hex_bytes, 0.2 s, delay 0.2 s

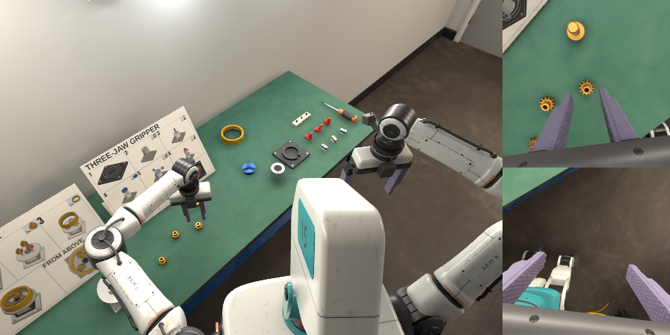R 309 747 517, 0 100 0, 99 0 16, 128. L -193 1027 606, 0 100 0, 99 0 17, 41. Base. Camera 1103, 0 78 63, 100 0 0

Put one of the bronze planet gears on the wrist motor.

800800800800800800000801808818800800800AD7800800800
